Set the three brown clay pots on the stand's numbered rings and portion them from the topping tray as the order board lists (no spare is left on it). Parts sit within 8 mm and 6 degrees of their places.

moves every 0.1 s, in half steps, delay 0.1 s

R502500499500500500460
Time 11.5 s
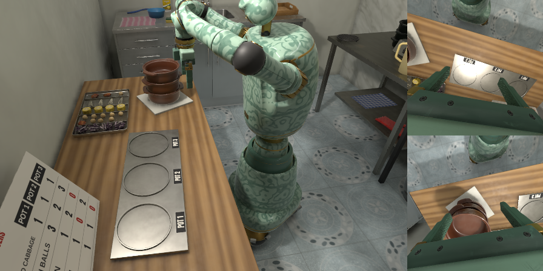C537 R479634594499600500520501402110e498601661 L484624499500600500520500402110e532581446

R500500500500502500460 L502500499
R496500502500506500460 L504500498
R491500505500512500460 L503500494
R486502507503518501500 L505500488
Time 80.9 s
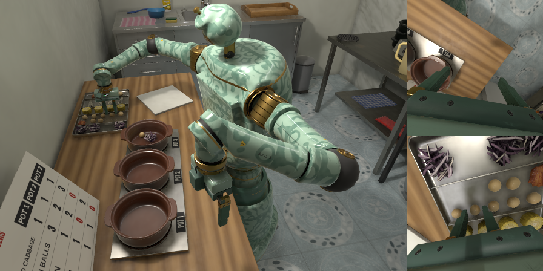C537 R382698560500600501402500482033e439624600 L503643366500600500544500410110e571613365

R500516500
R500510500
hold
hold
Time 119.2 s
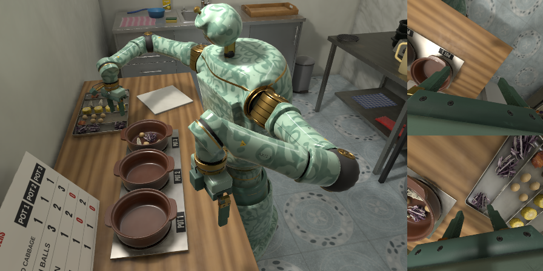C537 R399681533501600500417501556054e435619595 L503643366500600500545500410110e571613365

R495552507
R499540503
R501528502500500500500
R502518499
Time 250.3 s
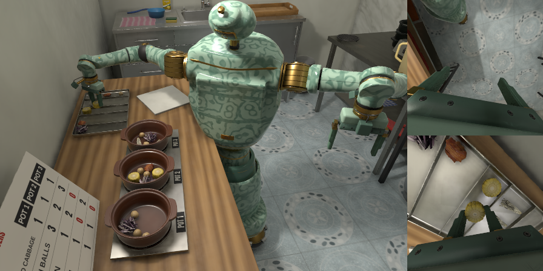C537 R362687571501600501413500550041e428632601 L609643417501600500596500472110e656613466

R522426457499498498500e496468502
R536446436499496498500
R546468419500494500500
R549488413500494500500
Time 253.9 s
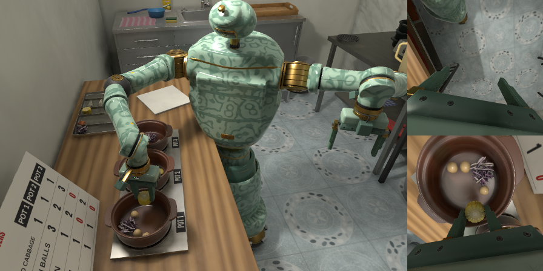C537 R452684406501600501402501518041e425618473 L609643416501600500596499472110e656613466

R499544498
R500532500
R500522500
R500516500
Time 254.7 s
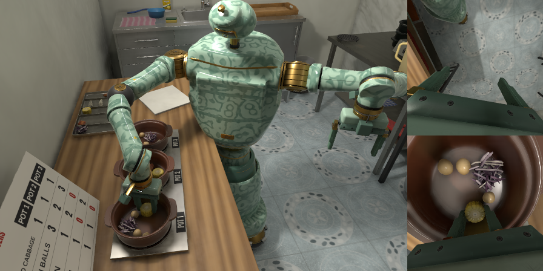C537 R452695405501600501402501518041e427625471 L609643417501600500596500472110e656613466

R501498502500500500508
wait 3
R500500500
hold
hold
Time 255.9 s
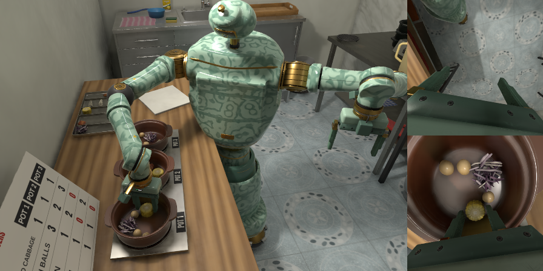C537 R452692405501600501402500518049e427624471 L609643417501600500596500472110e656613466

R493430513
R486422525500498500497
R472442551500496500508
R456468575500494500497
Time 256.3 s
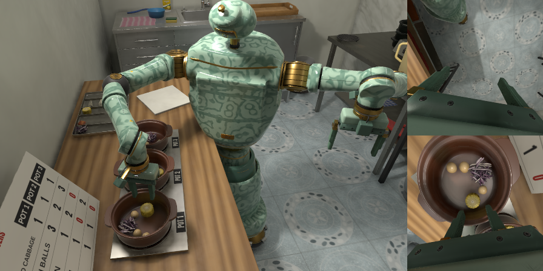C537 R451678408501600501402501518046e423616475 L609643416500600500596500472110e656613466

R451488587502494499500
R453496590502494499497
R452500593502494499500
R448500595503494501497
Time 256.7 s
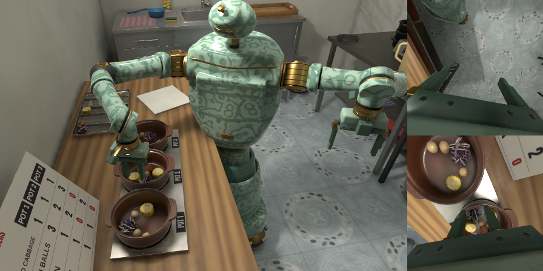C537 R441674426501600500401501513040e408612490 L609643417500600500596500472110e656613466

R446500594503494501500
R447498593502494499500
R448498591502494499500
R447500589503494501500
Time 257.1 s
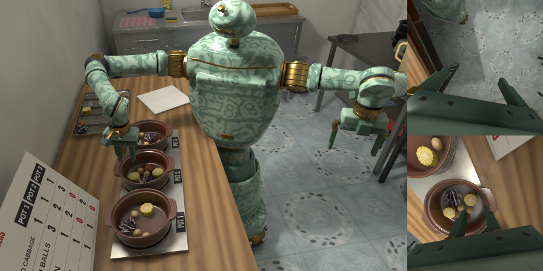C537 R429674446501600500400501509037e398613511 L609643417500600500596500472110e656613466

R448500591503494501500
R449500592502494499503
R452500593502494499500
R454502592501494502497
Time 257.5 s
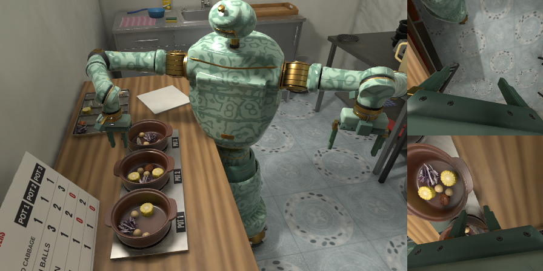C537 R418673466501600500400501504040e393617534 L609643417500600500596500472110e656613466

R451504591501496502500
R449504592503496501500
R449504592503494501500e528544596
R450502594503494501500e536544594
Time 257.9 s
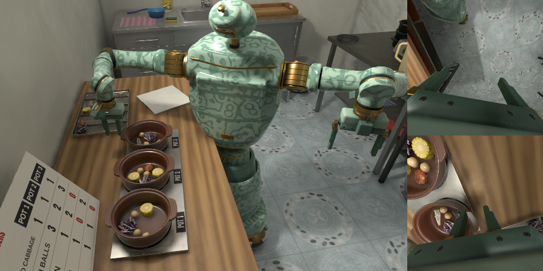C537 R406674488501600500400501499037e398627563 L609643417500600500596500472110e656614466

R453500595502494499500e542534589
R455500596502494499503e546518584
R455502596503494501500e550510578
R454500597501496502497e553504571
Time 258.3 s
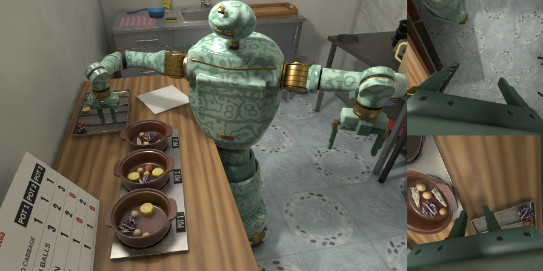C537 R396674509501600500400501495040e408633582 L609642417500600500596500472110e656613466

R455500596503496501500e552494565
R455498596503494501500e549490555
R454500597501494502500e551490550
R454502597501494502500e547488543
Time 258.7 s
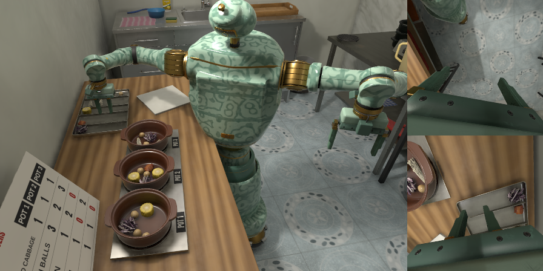C537 R388674527501600500400501491037e417632592 L609643417500600500596500472110e656613466

R454500597e544484536
R455498596503496501503e538482530
R457500595503494501500e533484523
R456500593501494502500e526484520
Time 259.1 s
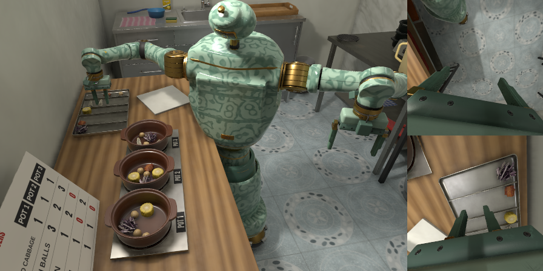C537 R378674548501600500401501488037e427629600 L609643417500600500596500472110e656614466

R457500595501496502497e521484514
R457500595503496501500e514484509
R458502592503494501500e507486505
R458506592501494502500e501488502
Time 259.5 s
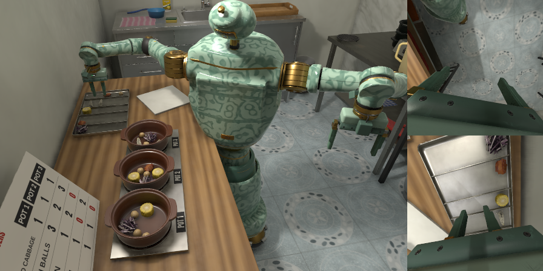C537 R368674571501600501401501483037e432625604 L609643417500600500596500472110e656613466

R460524591500496500500e496500497
R463542580501496502500e490512494
R473564560503496501503e492528493
R484580538e494542492
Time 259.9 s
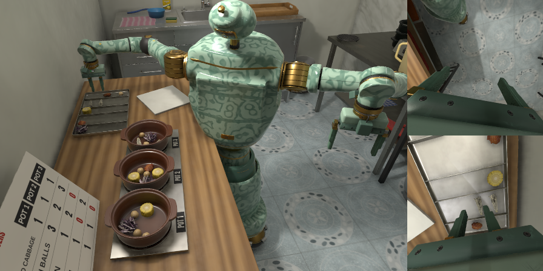C537 R360681589501600500402501479039e430628603 L609643417500600500596500472110e656613466

R491574518501500502497
R498558505501500502500
R500542500
R500532500
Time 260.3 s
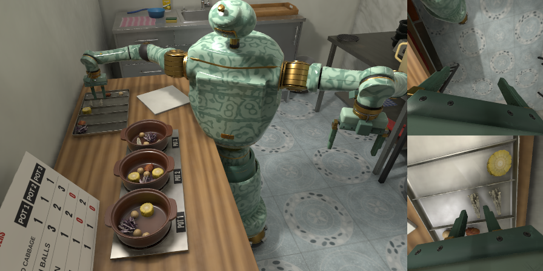C537 R359696593501600501402501479037e430635601 L609643417501600500596499472110e656613466

R501524502
R500516500
R500508500500500500503
hold
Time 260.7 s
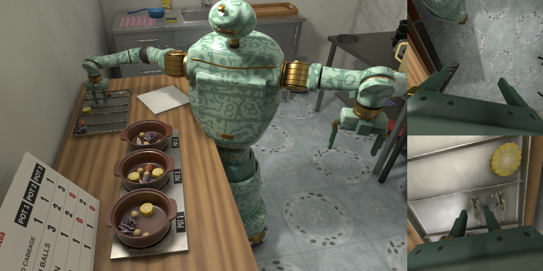C537 R358701593501600501402501479038e430637601 L609643417501600500596499472110e656613466

R500500500500500500497
hold
R500498500
hold
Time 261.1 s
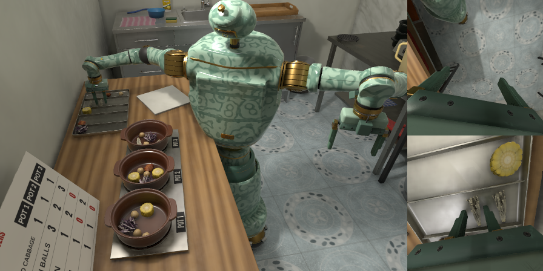C537 R358701593501600501402501479037e430637601 L609643417501600500596499472110e656613466

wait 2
R500500500500500500497
R500500500500500500508
R500500500500500500497
hold
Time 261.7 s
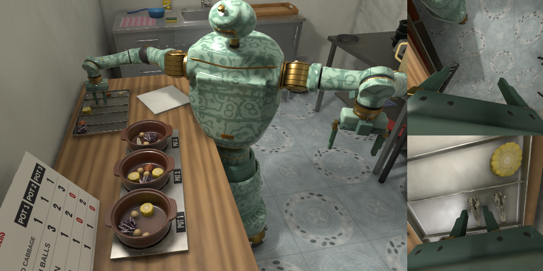C537 R358701593501600501402501479034e430637601 L609643417501600500596499472110e656613466

hold
R501498502500500500497
hold
R500500500500500500497
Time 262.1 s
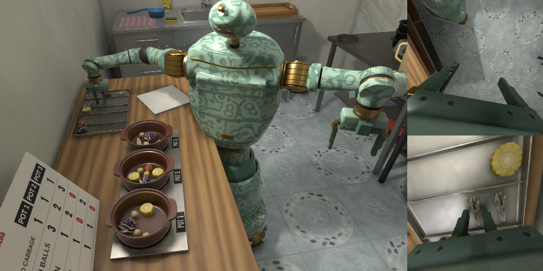C537 R358701593501600501402501479028e430637601 L609643417501600500596499472110e656613466

hold
R500500500500500500497
hold
R500498500500500500497
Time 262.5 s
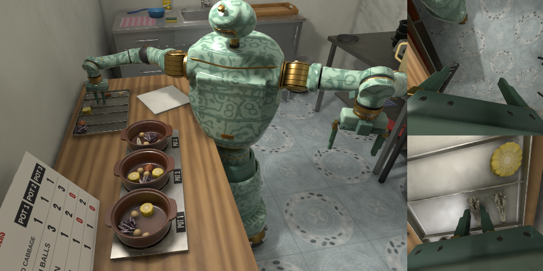C537 R358701593501600501402501479022e430637601 L609643417501600500596499472110e656613466

hold
R500500500500500500497
hold
R501500502500500500497
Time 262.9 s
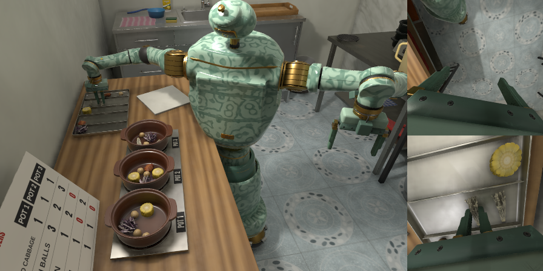C537 R358701593501600501402501479016e429636601 L609643417501600500596499472110e656613466

hold
hold
hold
hold
R500492500e504504500
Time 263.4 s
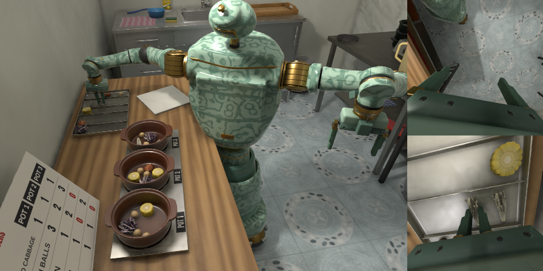C537 R358701593501600501402501479015e430637601 L609643417501600500596499472110e656613466

R502480499
R502464499
R500448500
R504430495
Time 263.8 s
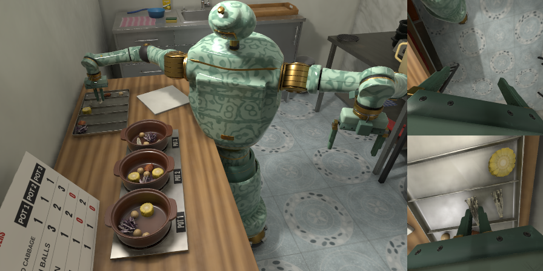C537 R359693593501600501402501479015e430633602 L609642417501600500596499472110e656614466

R508418485e507460510
R516422462
R526436441
R534456423
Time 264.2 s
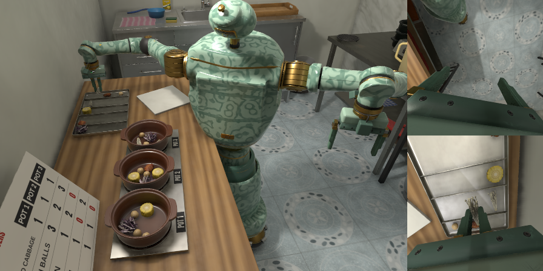C537 R362677585500600501402501479015e432624604 L609643417501600500596499472110e656613466

R540474413e505500502
R543488410e499512498
R540496409e493514495
R540502409e485514492
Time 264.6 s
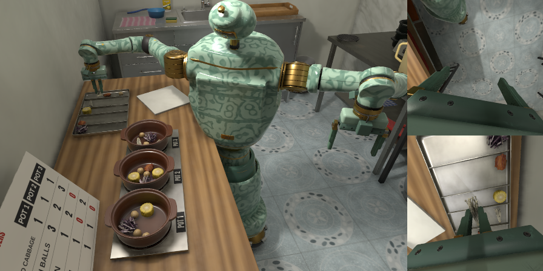C537 R371673565500600502402500479015e432625603 L609642417501600500596499472110e656614466

R542504408e480516488
R542502408e475516482
R540502409e467516477
R539500407e462514470
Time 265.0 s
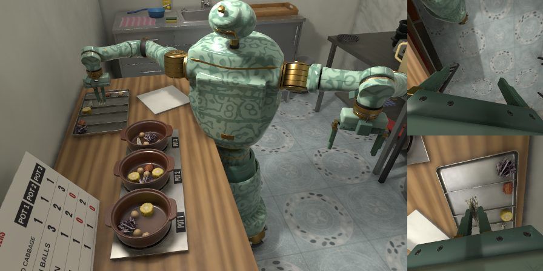C537 R380674545500600502402501479015e426628600 L609643416501600500596499472110e656613466

R540498409e456510464
R541498406e453512457
R542498408e450508452
R543500410e449508446
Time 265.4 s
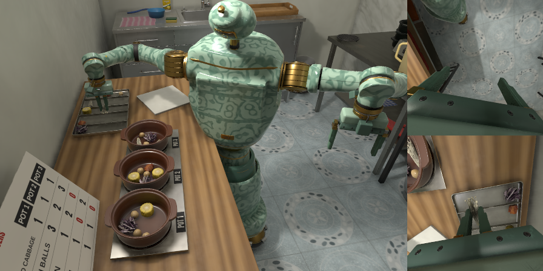C537 R388674527500600502402501479015e418630593 L609643417501600500596499472110e656614466

R544500411e450504440
R544500411e449500434
R545500409e452496426
R545500409
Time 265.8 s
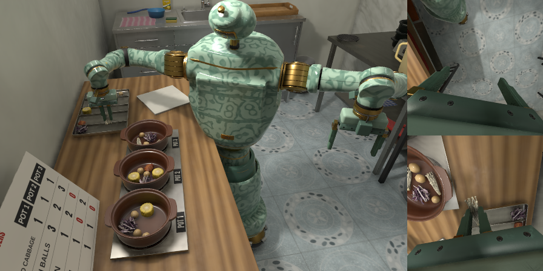C537 R397673507500600502402501479015e407630580 L609643416501600500596499472110e656614466

R547500410
R547500410
R550500410
R551500412
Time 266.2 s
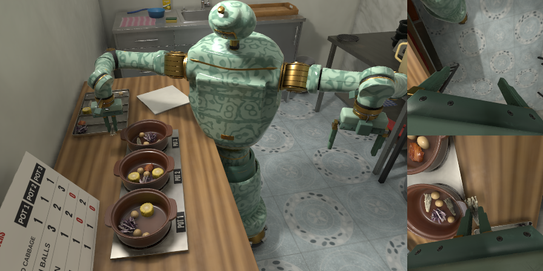C537 R407674487500600502402501479015e397626560 L609642417501600500596499472110e656614466

R551498412e485460399
R550498410e492460395
R551500412
R551500412
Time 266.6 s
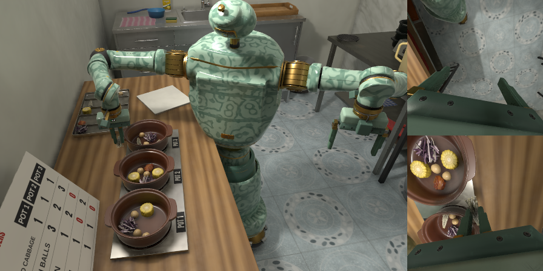C537 R420674465500600502402501479015e393616531 L609643417501600500596499472110e656613466

R549498413
R550500415
R551500417
R553502416
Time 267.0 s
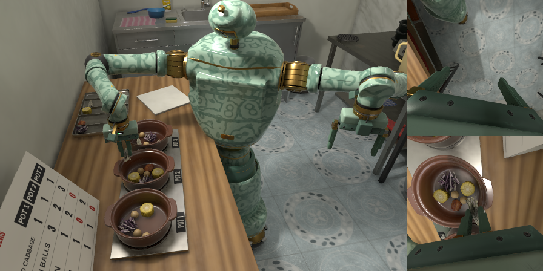C537 R430674449501600502402501479015e396614515 L609643417501600500596499472110e656613466

R552504414
R551502412
R551500412
R551498412
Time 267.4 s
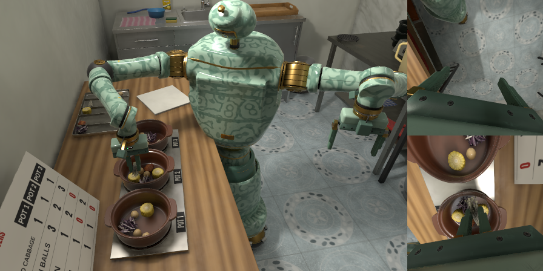C537 R441675430501600502402501479015e405613495 L609643417501600500596499472110e656613466

R554500413
R552500414
R550500415
R548508416
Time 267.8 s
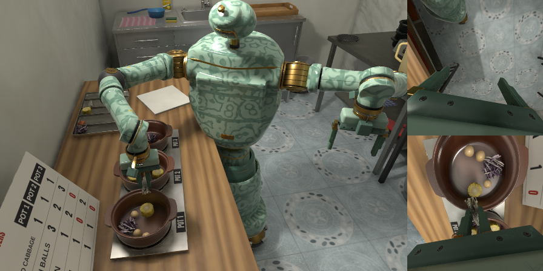C537 R453675411501600502402501479015e420614477 L609643417501600500596499472110e656613466

R546520419
R532544440
R517566464
R506566481
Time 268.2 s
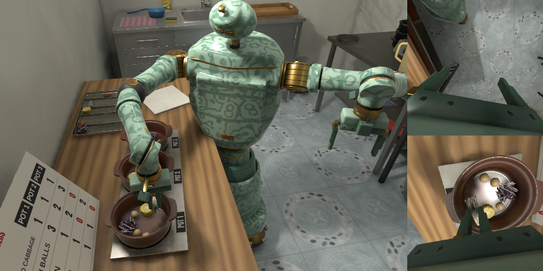C537 R462682396501600502402501479015e439618465 L610643416501600500596499472110e656613466

R501554493
R500540500
R500528500
R500522500
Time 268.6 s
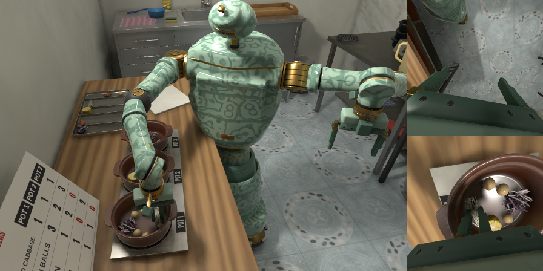C537 R462694394501600501402501479015e444627463 L609643417501600500596499472110e656613466

R500516500
R498508501
R498502501
hold
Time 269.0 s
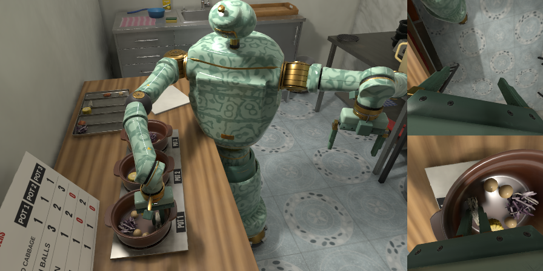C537 R462696394501600501402501479015e444628463 L609643417501600500596500472110e656613466

hold
R500498500500500500509
hold
hold
hold
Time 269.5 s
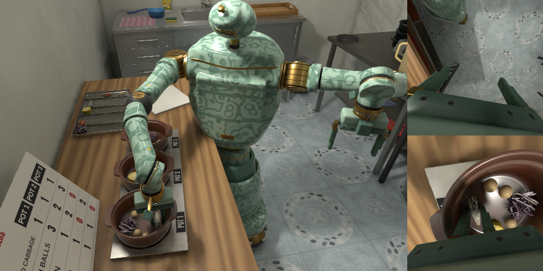C537 R462696394501600501402501479024e444628463 L609643417501600500596500472110e656613466

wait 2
R501490502
R498478501
R498460501
R500444504
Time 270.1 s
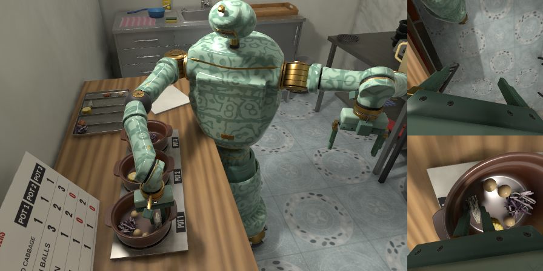C537 R462694394501600501402501479024e444627463 L609643417501600500596500472110e656613466

R497426511
R489418522500500500531
R472438546500502500500
R457464572
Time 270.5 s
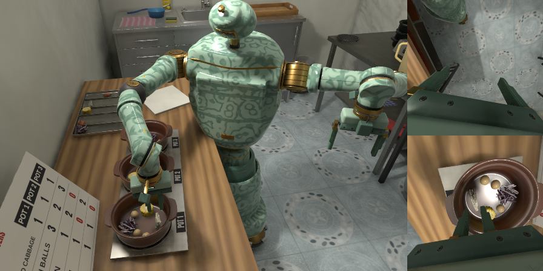C537 R461679396501600501402501479039e438617465 L609643416500600500596500472110e656613466

R448484586502504499500
R446494590
R444500591503504501500
R444500591503504501500
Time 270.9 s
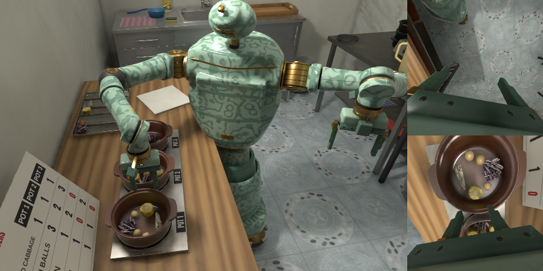C537 R449674416500600500402500481055e415613483 L609643417500600500596500472110e656613466

R445502592502504499500
R445504592502504499500
R445502592502504499500
R446498591503506501500
